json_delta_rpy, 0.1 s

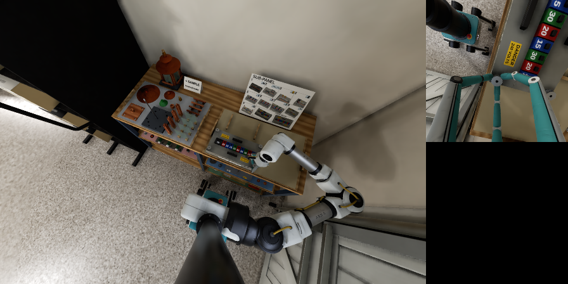R 366 -161 89, 0 0 -100, 97 -26 0, 20, tips 0 -17 199, 15 8 199, -14 9 199. Base. Camera 89 12 990, 35 14 -93, 36 -93 -1

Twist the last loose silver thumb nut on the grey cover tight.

{"arm": {"rotation": {"roll": 0.0, "pitch": 0.0, "yaw": -11.8}, "grip": 0.03}}
